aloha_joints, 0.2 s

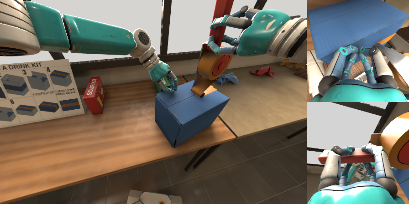R joints 49 61 -73 122 -39 -37 -39, 505 -129 415, 80 59 -5, -36 41 -84, 26, tips 0 -19 123, 20 0 122, 0 20 122, -20 0 123. L joints 62 12 -66 43 -74 58 8, 516 -35 205, -11 -64 -76, 96 -26 8, 6, tips 0 9 123, 9 0 123, 0 -10 123, -9 0 123. Torso joints 670. Base. Head 6 44. Camera 157 8 468, 72 8 -69, 10 -99 0
[1.090, 0.206, -1.157, 0.757, -1.296, 1.004, 0.144, 0.04, 0.000, 0.009, 0.123, 0.009, 0.000, 0.123, 0.000, -0.010, 0.123, -0.009, 0.000, 0.123, 0.847, 1.060, -1.282, 2.127, -0.683, -0.644, -0.686, 0.21, 0.000, -0.019, 0.123, 0.020, 0.000, 0.122, 0.000, 0.020, 0.122, -0.020, 0.000, 0.123, 0.670, 0.000, 0.000, 0.000, 0.104, 0.766]

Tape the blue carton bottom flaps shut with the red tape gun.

[1.089, 0.190, -1.153, 0.722, -1.292, 1.005, 0.120, 0.04, 0.000, 0.009, 0.123, 0.009, 0.000, 0.123, 0.000, -0.009, 0.123, -0.010, 0.000, 0.123, 0.841, 1.056, -1.280, 2.119, -0.688, -0.638, -0.676, 0.08, -0.001, 0.009, 0.104, -0.020, 0.000, 0.087, -0.003, -0.019, 0.091, 0.020, 0.001, 0.089, 0.670, 0.000, 0.000, 0.000, 0.104, 0.766]
